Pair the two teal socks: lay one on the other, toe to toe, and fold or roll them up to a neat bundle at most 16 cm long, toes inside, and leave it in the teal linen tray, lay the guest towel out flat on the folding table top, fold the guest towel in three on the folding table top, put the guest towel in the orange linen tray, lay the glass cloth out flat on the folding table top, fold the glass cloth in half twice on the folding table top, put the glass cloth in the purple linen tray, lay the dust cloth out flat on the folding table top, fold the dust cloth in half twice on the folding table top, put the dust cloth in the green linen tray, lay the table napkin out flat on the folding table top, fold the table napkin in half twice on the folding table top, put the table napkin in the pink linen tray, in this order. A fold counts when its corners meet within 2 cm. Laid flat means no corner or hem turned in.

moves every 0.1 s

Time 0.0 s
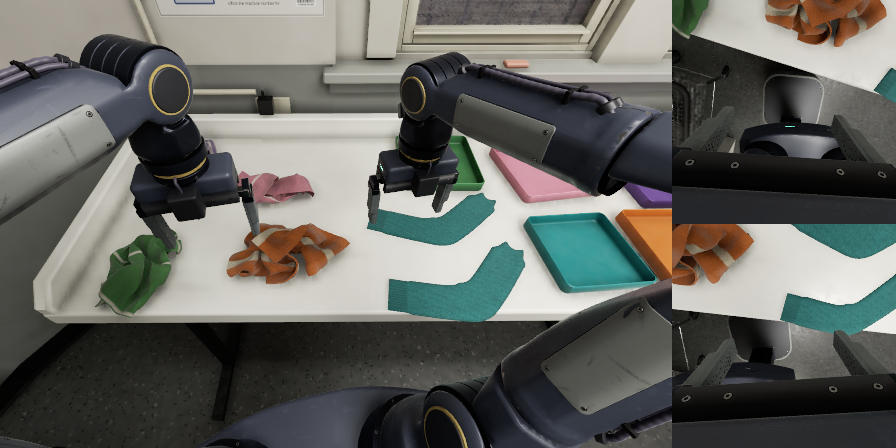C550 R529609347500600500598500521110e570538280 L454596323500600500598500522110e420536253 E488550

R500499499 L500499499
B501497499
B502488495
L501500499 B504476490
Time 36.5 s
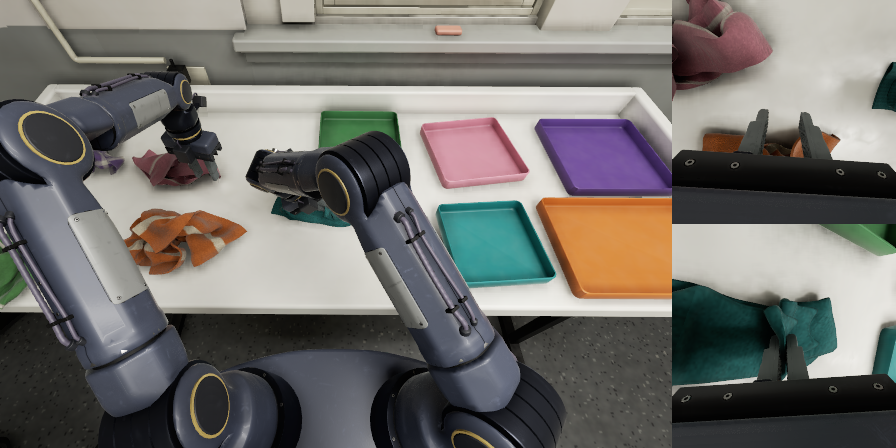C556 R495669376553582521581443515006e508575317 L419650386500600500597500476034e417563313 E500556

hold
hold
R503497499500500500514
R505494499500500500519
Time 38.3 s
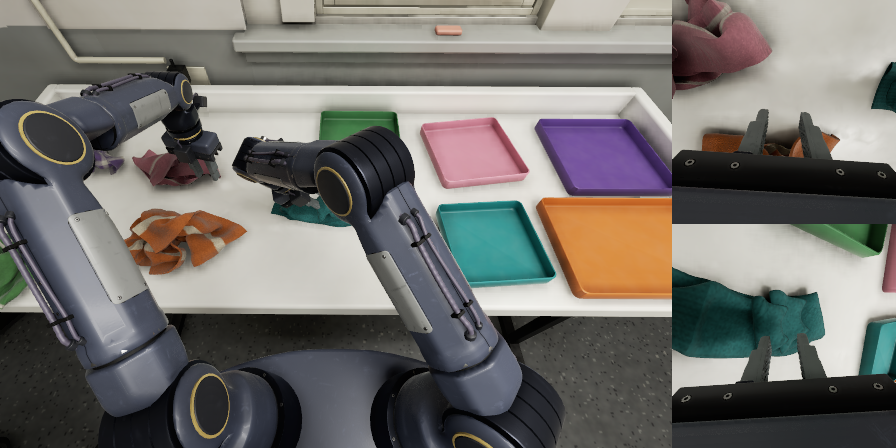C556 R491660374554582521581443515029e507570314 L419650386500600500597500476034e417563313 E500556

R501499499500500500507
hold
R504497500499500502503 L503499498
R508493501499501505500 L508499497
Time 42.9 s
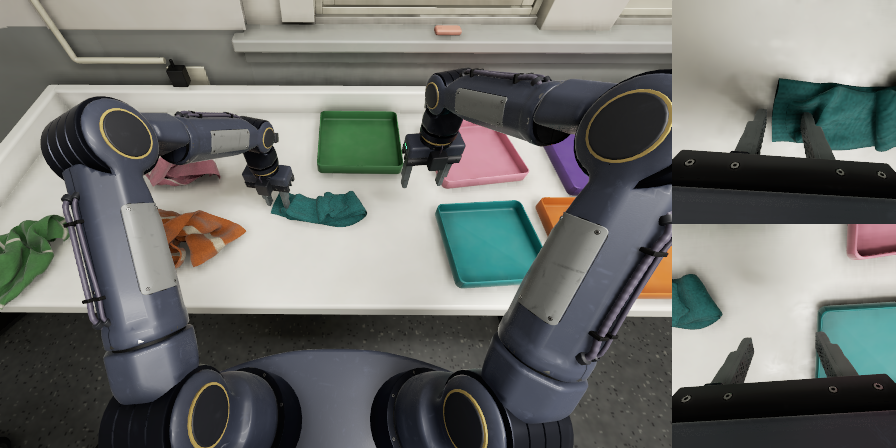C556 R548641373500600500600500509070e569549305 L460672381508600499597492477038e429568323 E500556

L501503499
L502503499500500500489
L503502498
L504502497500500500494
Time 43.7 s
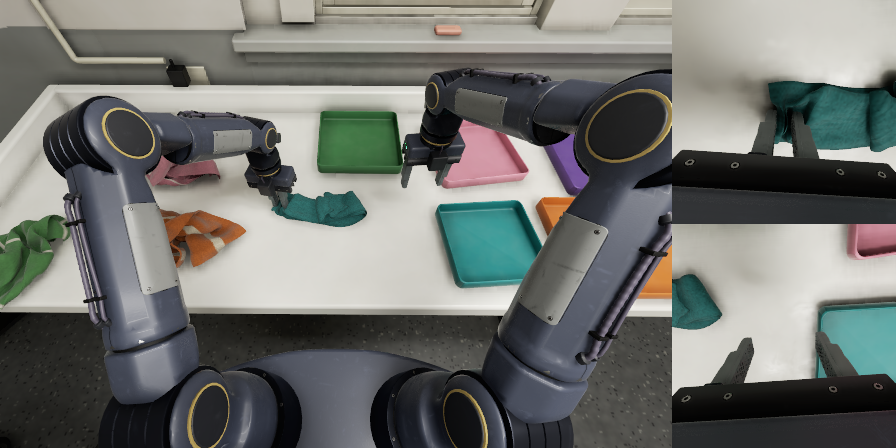C556 R548641373500600500600500509070e569549305 L462672381509600499597491477012e430568323 E500556

L503502498
L502502498500500500497
L503502498
L503502497
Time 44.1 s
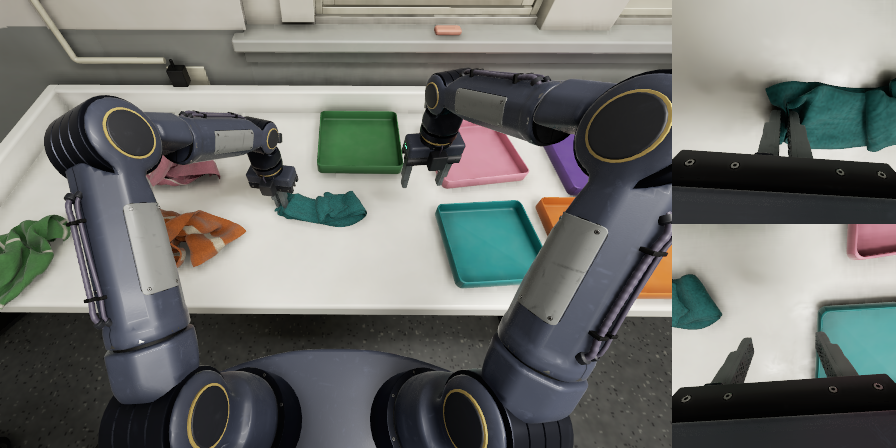C556 R548641373500600500600500509070e569549305 L463672381509600499597491477008e430568323 E500556

L503502497
L503502498
hold
L502502498
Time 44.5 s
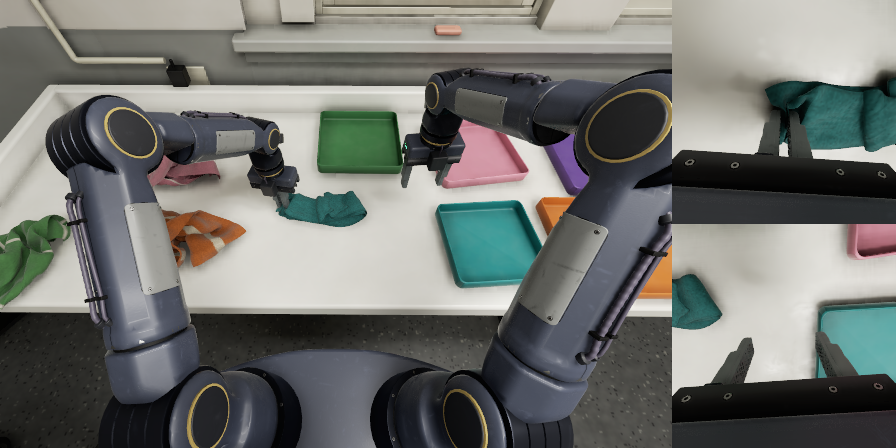C556 R548641373500600500600500509070e569549305 L464672380509600499597491477008e431568323 E500556

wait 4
R501499498
R504498498 L502498498
R508497497 L504492497
R514497496 L508485497500499501500
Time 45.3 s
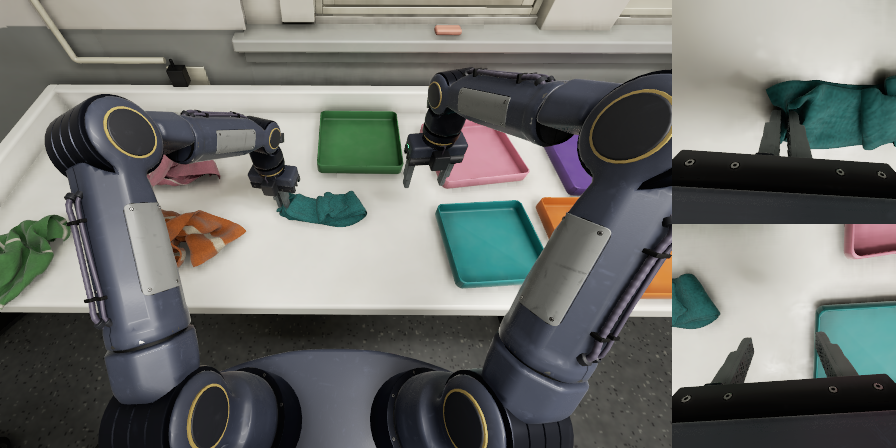C556 R549641373500600500600500509070e570548304 L464671380509600499597491477007e431567323 E500556

R518497494 L509480497500497502493
R519497494 L510478497500496503500
R495500500 L498505500500501499500
hold
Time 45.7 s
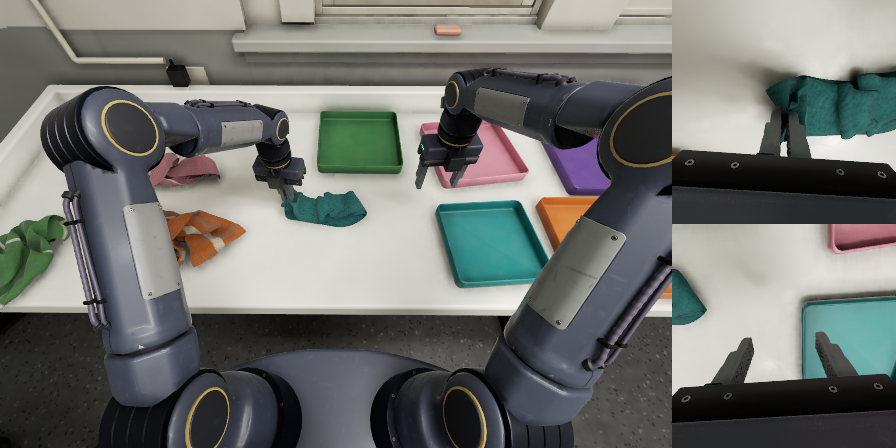C556 R554640372500600500600500509070e571548303 L467665380507600499598493480004e433564322 E500556

L493511500
hold
hold
R500499499
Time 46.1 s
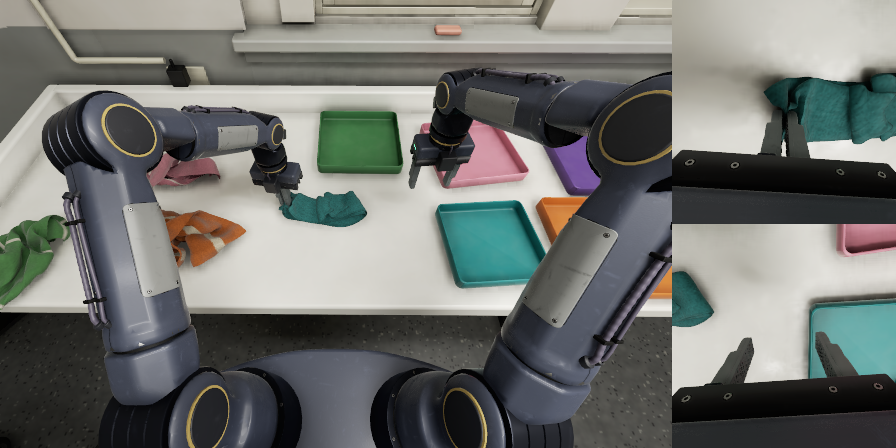C556 R552640372500600500600500509070e570548303 L466668380508600499597492478004e432565322 E500556

hold
R503499498 L501495499500499501500
R508498497 L504488498501498502500
R513497496 L508481497501498503500
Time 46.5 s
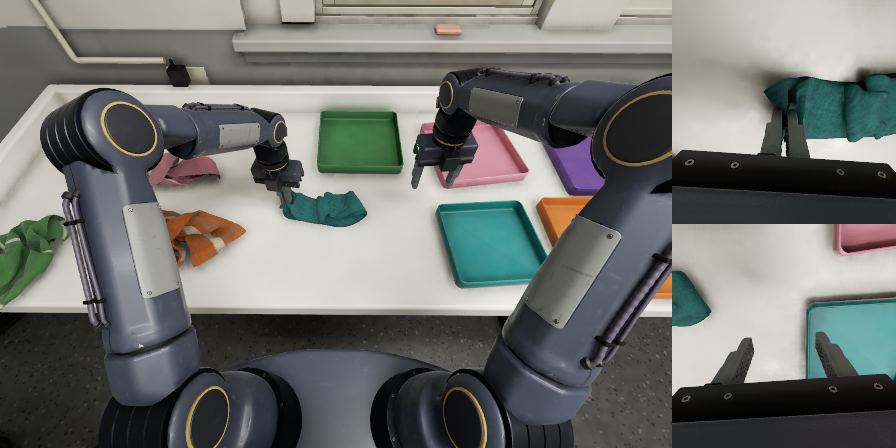C556 R554640372500600500600500509070e571548303 L467665379507600500598494480004e433564321 E500556

R517496495 L511477497500497503500
R519496494 L512477498500496503500
R521497494 L514478497501496504500
R521497495 L515479497501495504500
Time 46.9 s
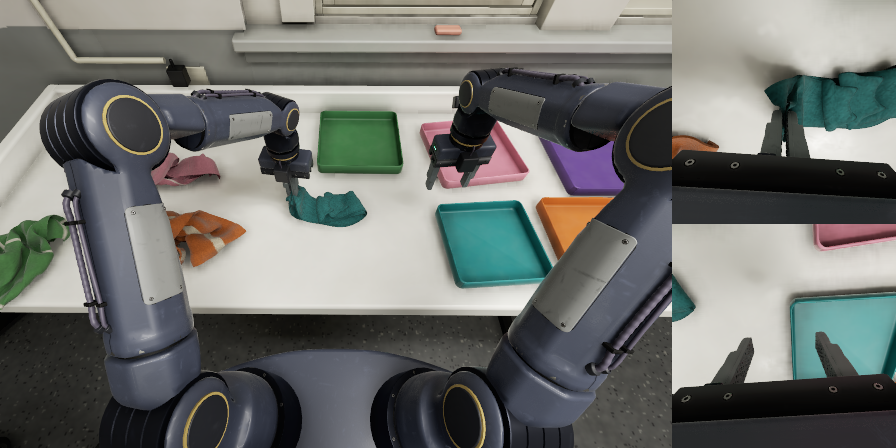C556 R562639370500600500600500509070e574547300 L472656379501600500599499485004e438559318 E500556

R521497495 L516481497500495505500
R520497495 L517484498500495505500
R521497494 L519485497500496506500
R521498494 L521485497500495506500
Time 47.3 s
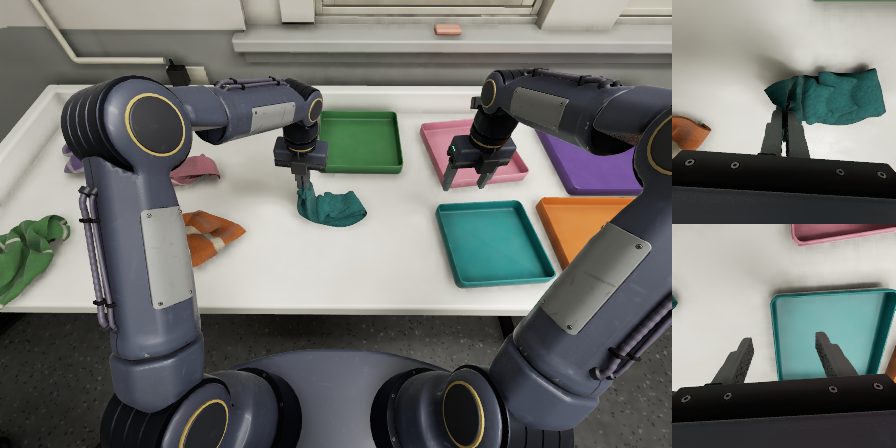C556 R570638368500600500600500509070e577546297 L480649378494600500599506492004e446557317 E500556

R521498494 L523487497500495506500
R521498494 L525489497500495506500
R521498494 L525490497500495507500
R517498495 L522492497500496505500
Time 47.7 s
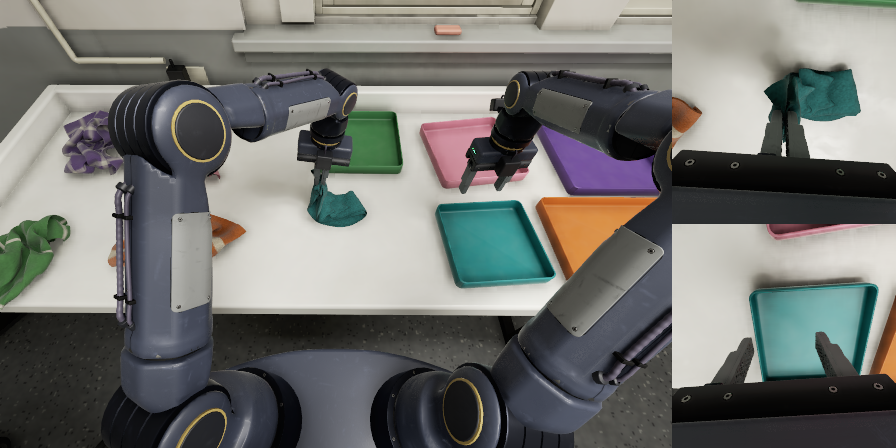C556 R579638366500600500600500509070e580546295 L490645377485599499599515499004e456558317 E500556

R513498497 L516495498500497504500
R506499498 L508498499
hold
R499499499
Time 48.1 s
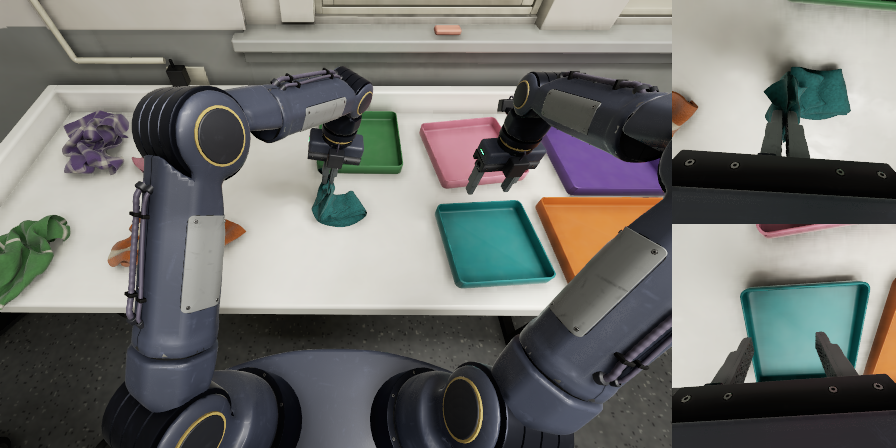C556 R582638365500600500600500509070e581546294 L493644377482598498598518501004e461559318 E500556

hold
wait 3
R498499499
hold
hold
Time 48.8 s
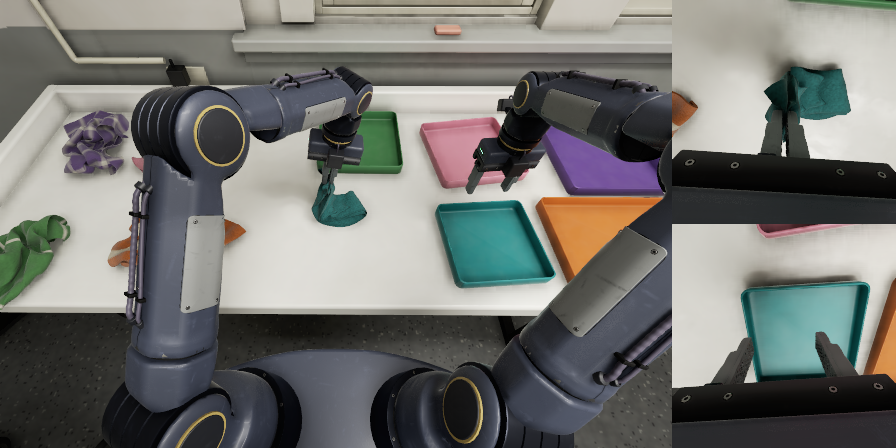C556 R582638366500600500600500509070e580546294 L493644377483598498598517501004e461559318 E500556

hold
L503500499500499502500
L508500500500499504500
L514501500500499506500
L516501500500498507500
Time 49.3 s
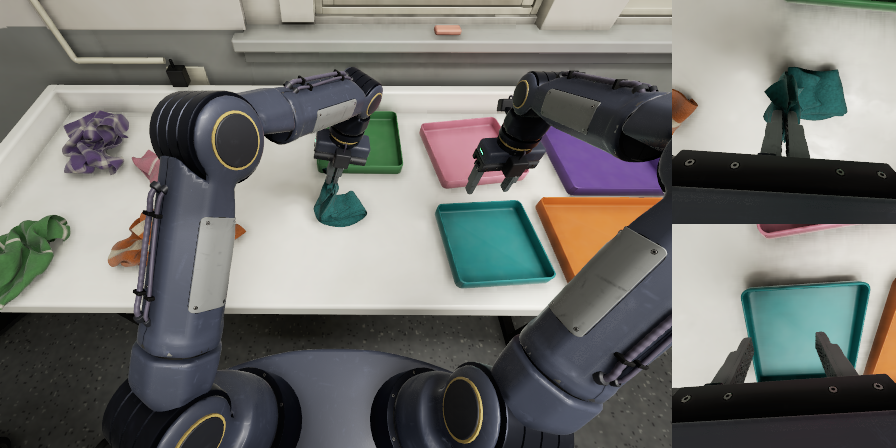C556 R582638366500600500600500509070e581546294 L497645377478597498597522502004e465561319 E500556

L517502500500498508500
L516503500500498508500
L515505500500498508500
L514505500500498508500
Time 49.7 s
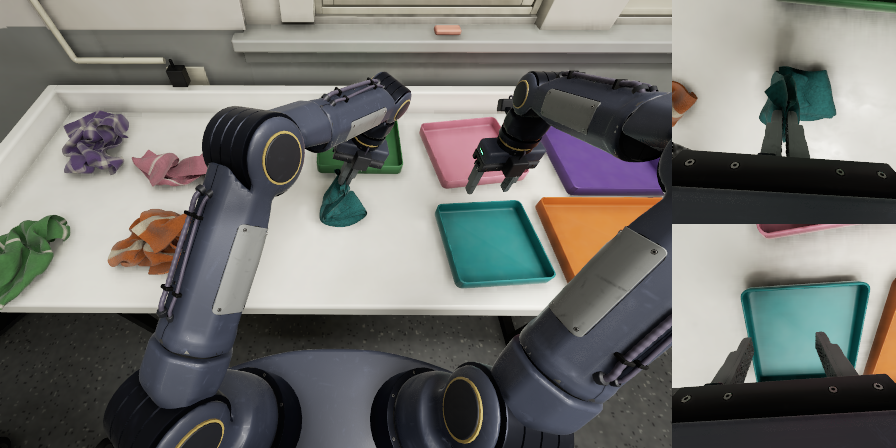C556 R582638366500600500600500509070e580546294 L504646378467594497594533504004e476568320 E500556

L513506500500498508500
L513506499500499508500
L512508499500499509500
L512510500500498509500
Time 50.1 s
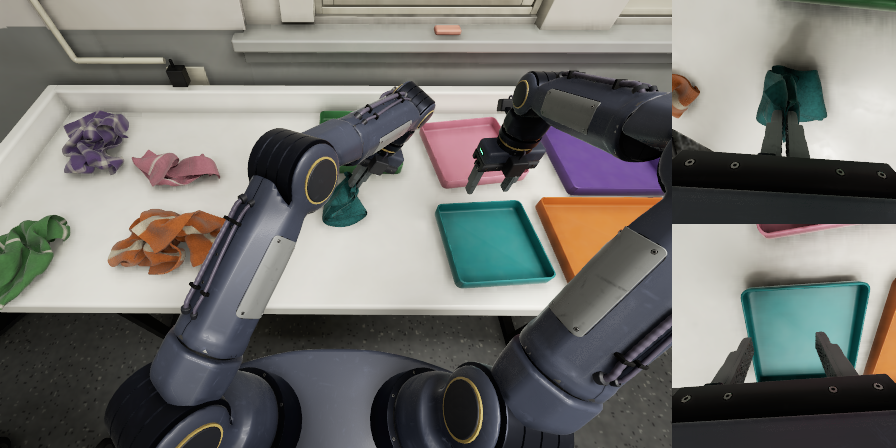C556 R582638366500600500600500509070e580546294 L510649378456590495590544506004e487578321 E500556

L511513501500498509500
L511514501500498508500
L509514500500498508500
L507513499500499508500
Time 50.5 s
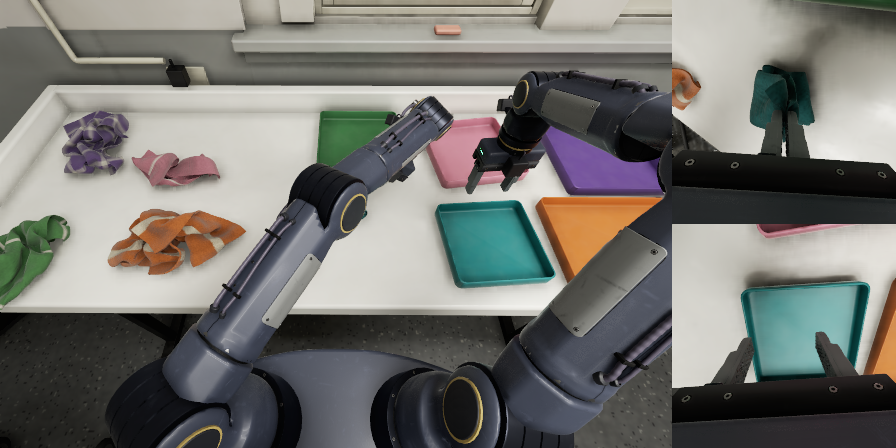C556 R582638366500600500600500509070e580546294 L514654379447585494584553508004e497596322 E500556

L503509497
L500504497500500502500
hold
hold
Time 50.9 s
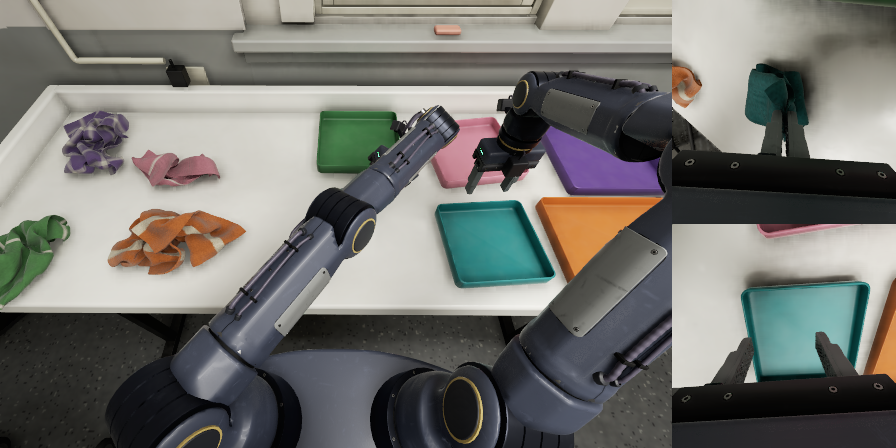C556 R581637366500600500600500509070e580546294 L516657379442581493581558509004e500607322 E500556

hold
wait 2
L499502498500500499500
L500506497500499497500
L501511496500499495500
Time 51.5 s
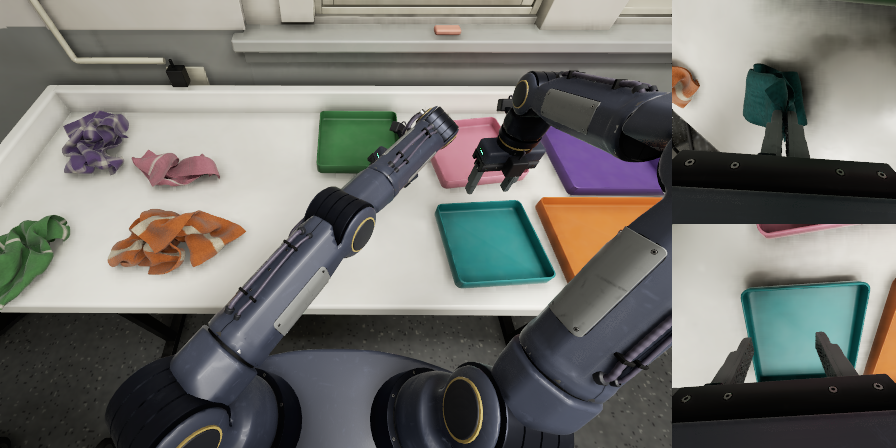C556 R581638366500600500600500509070e580546294 L516658379443582493581558509004e500605322 E500556

L501513496500499494500
L501515496500500495500
L500515497501500496500
L499512498501500497500
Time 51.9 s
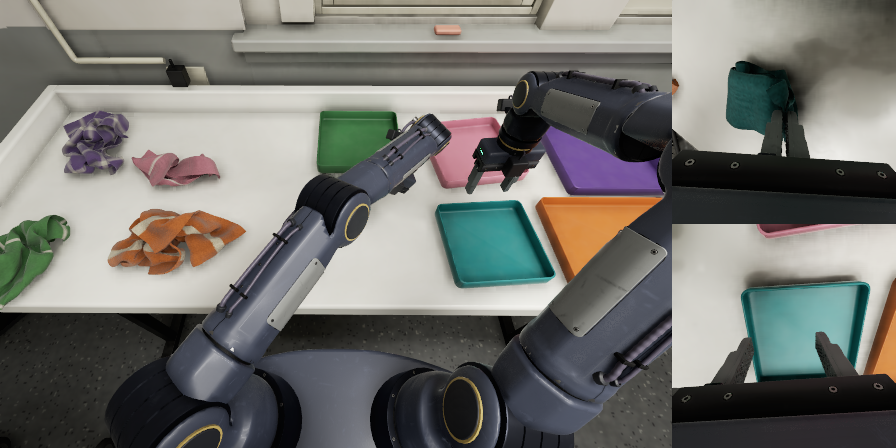C556 R581638366500600500600500509070e580546294 L517664378448585492585552509004e497599323 E500556

L499507498
L499503498500500499500
hold
hold
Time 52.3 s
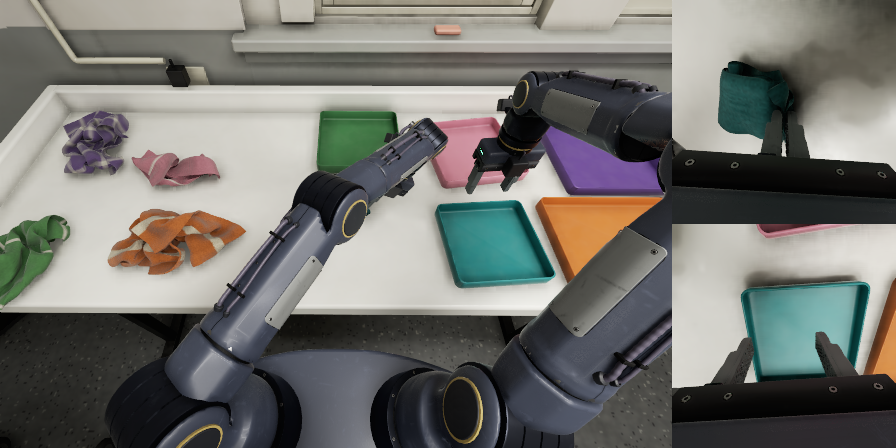C556 R582638366500600500600500509070e580546294 L517667377450587493586550510004e496598323 E500556

hold
L496497499500500500515
L494495499500500500521
L494491499
L497489499
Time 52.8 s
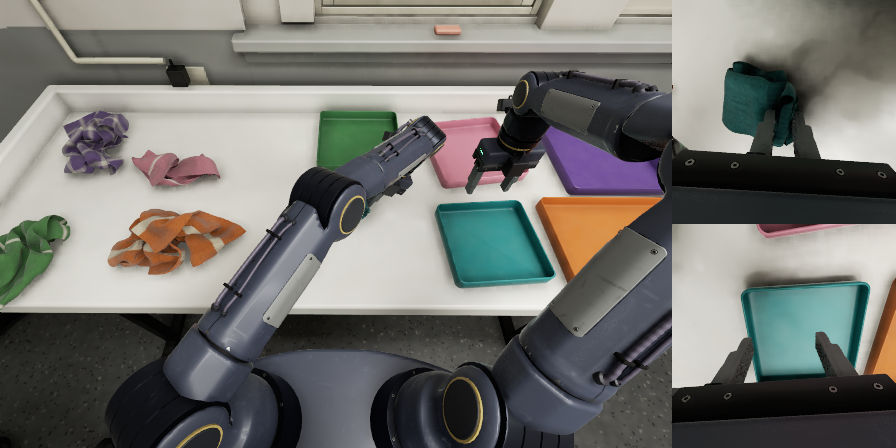C556 R581638366500600500600500509070e580546294 L515665378450587493586550510025e495596323 E500556

L500487499
L503487499
L506486499
L508487499
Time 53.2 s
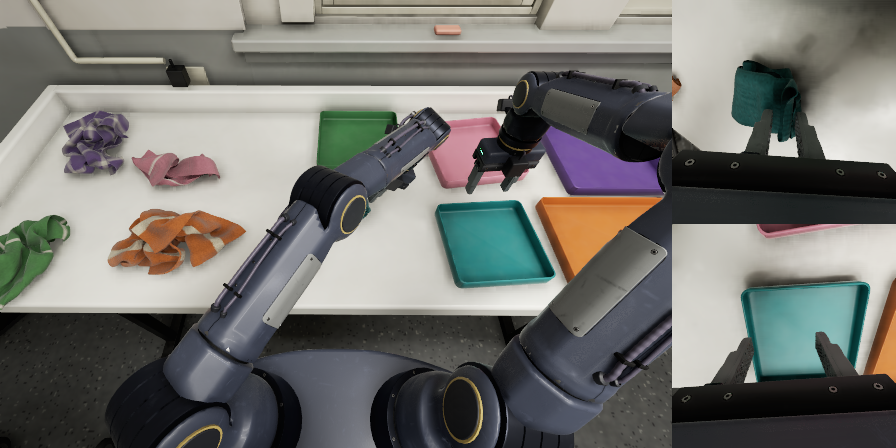C556 R582638366500600500600500509070e580546294 L516661378450587493586550510025e496595323 E500556

L508489500
L507492500
hold
hold
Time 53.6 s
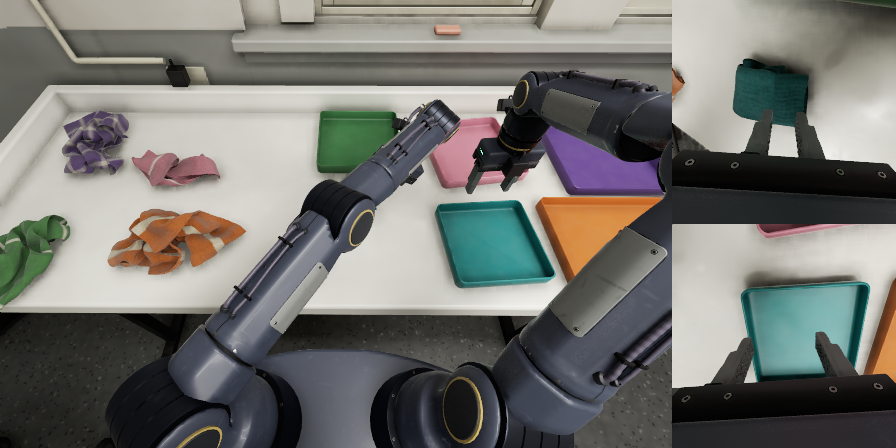C556 R581638366500600500600500509070e580546294 L520657378451587493586550510025e499602322 E500556

L498499498
hold
hold
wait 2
L498499498
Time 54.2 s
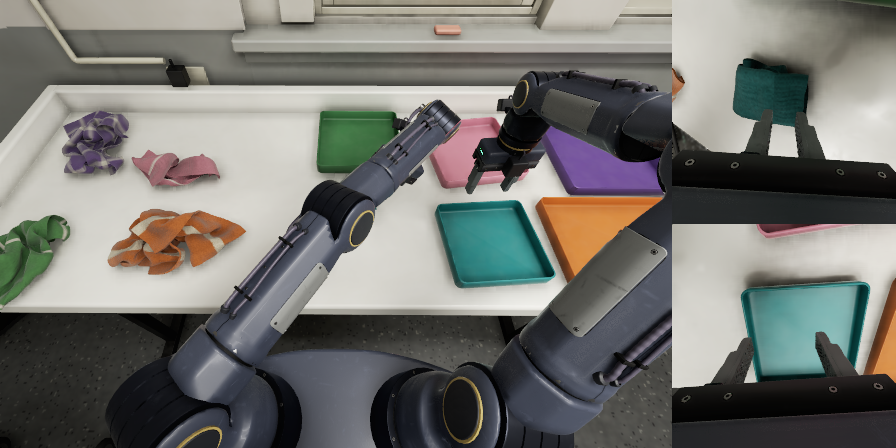C556 R581638366500600500600500509070e580546294 L520657378450587493586550510025e499602322 E500556

hold
hold
hold
R498499499500500500503 L493495498500501496506
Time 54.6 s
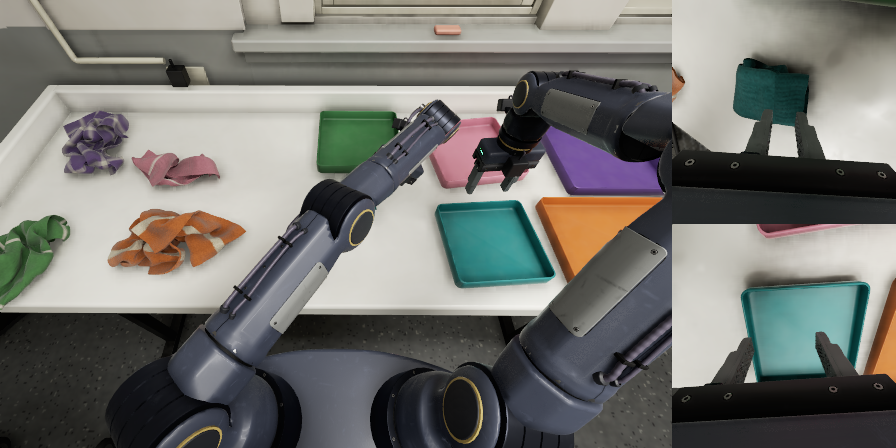C556 R581638366500600500600500509070e580546294 L520657378450587493586550510025e499602322 E500556

R498499499500500500509 L486490497501501493500
R495498500 L478484495501501489500
R493499501500500500514 L473483493501502486506e452439499
R490499501 L469481492501503484500e445443496
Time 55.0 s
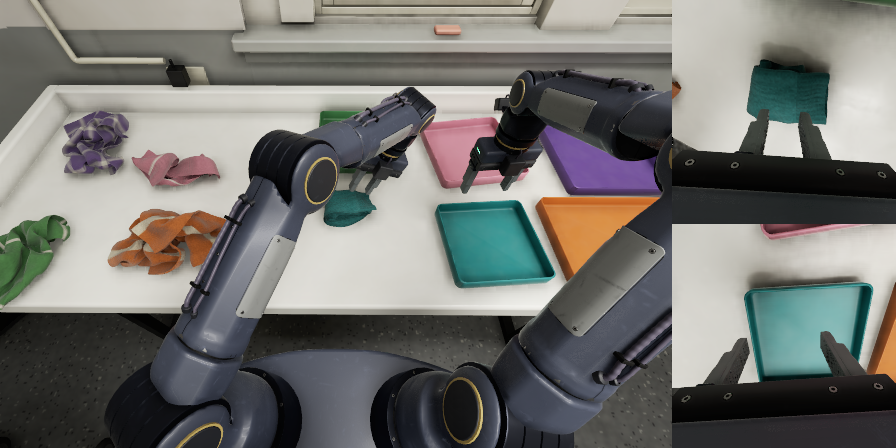C556 R580638366500600499600500509084e580546294 L511651377465594496593535508033e485577322 E500556

R488499501500499500507 L466481491502503484500e444450493
R486499501501496500500 L465483490501502487500
R485499502501493500504 L465485490501501490504
R483499502500490500500 L462487490500501493500
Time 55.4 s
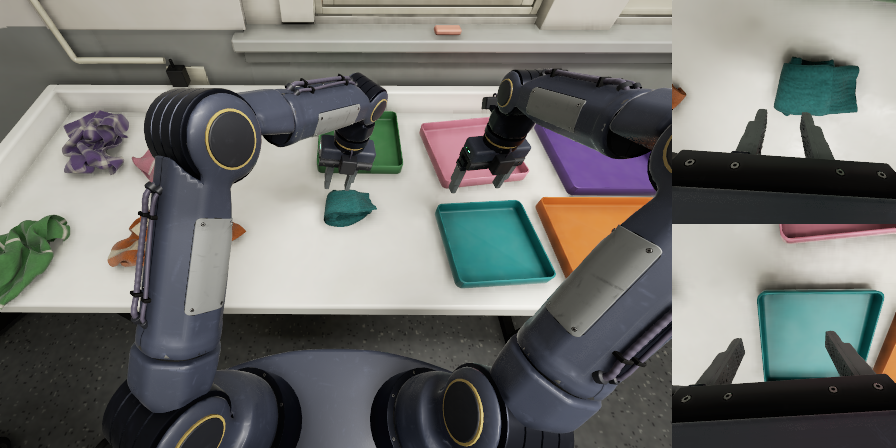C556 R574637367500600500599500516092e579546295 L497644373482598498598518506037e464559317 E500556

R480499503500487500504 L460487489500501495500
R475499503500486500500 L458488488500501495500
R471499503500486500504 L457489486500501495503
R468500504500486500500 L455490486500501496500
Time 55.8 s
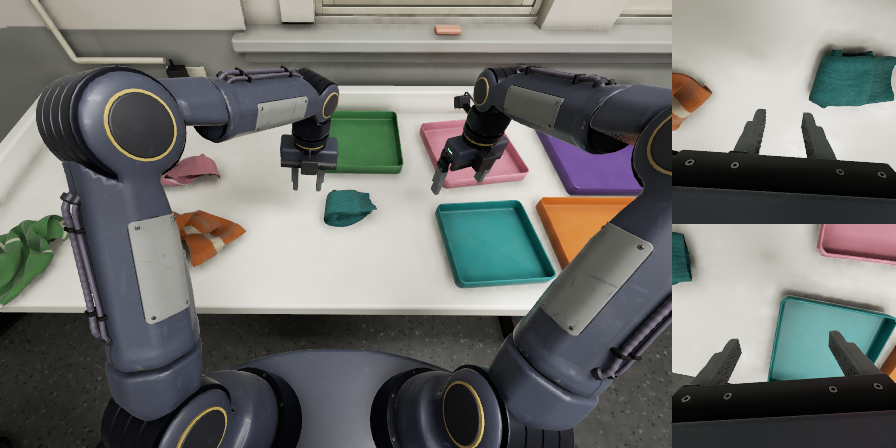C556 R564637369500600500594501535100e577547298 L480640368489599499599511504040e448550310 E500556

R465501505501486500505 L455490485500501496500
R463501504501487500500 L454491484500501495500
R461500503500487500504 L452492483500501495503
R457500504500486500500 L449492482501501496500
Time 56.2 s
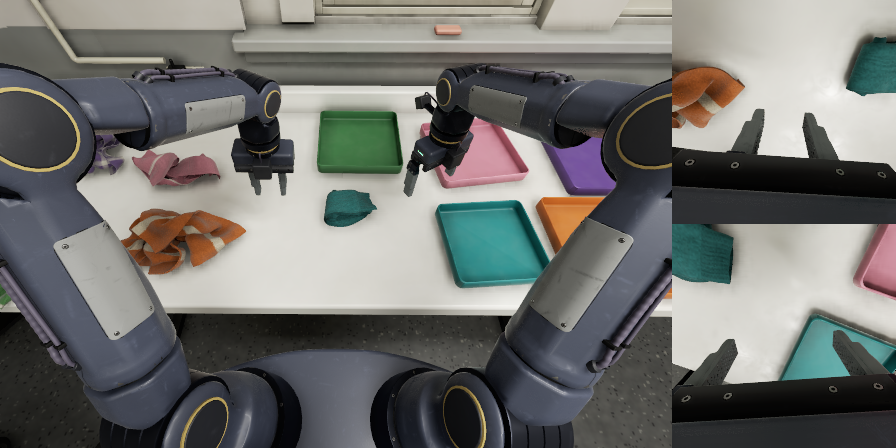C556 R549638371500600500585500553109e573548302 L461636362496600500600504503043e434544300 E500556

R456501505500486500500 L450493482501501496500
R463501503501489500500 L459495484500501496500
R473501502501493500500 L470497489
R486500501500496500500 L484498494500501499500
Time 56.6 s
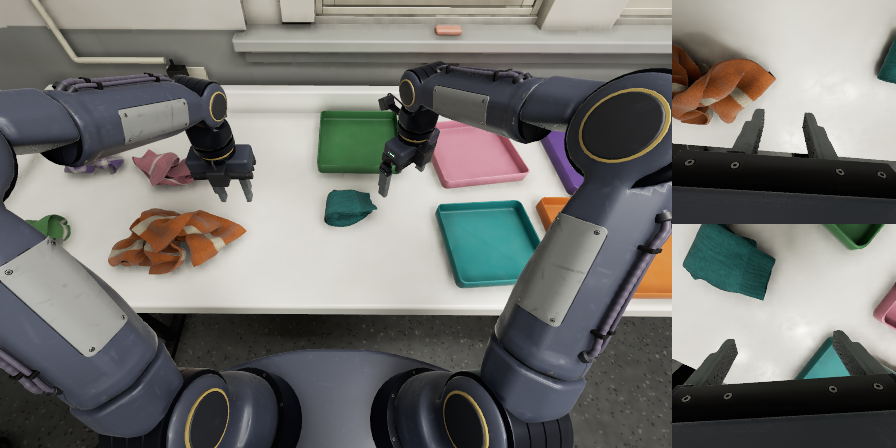C556 R536638372500600501577500564109e567549307 L446635357501600500600499502043e425541289 E500556

R494500500 L494499497500500500504
hold
hold
R501499499
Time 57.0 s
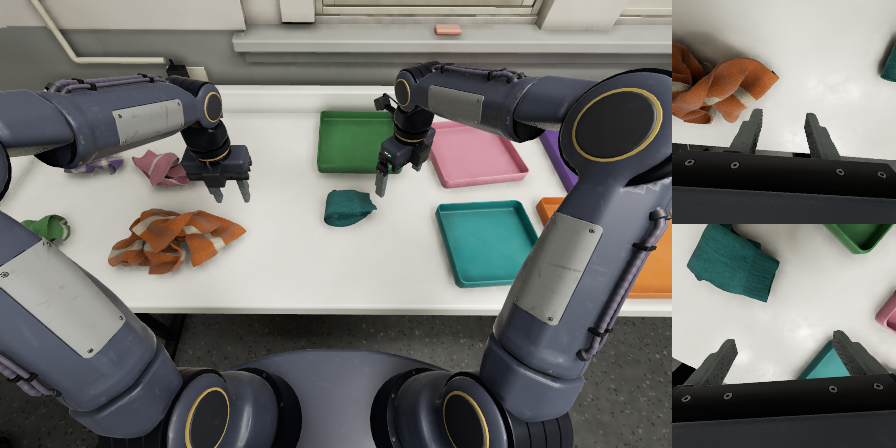C556 R534639372500600500576500565109e566550307 L445635356501600500600499502047e424541289 E500556

L500499499500500500497
hold
hold
hold
hold
